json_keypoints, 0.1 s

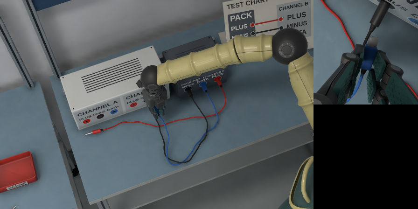R 799 -7 94, 1 1 -100, -21 -98 -1, 16. Camera -40 609 1850, 42 -31 -85, -68 -73 -7
{"arm": {"points": [798.6, -8.0, 213.5, 803.3, 10.4, 93.6, 795.6, -25.0, 93.4]}}

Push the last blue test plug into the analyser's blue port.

{"arm": {"points": [795.5, -42.8, 201.3, 799.0, -33.1, 81.3, 791.7, -51.7, 81.3]}}
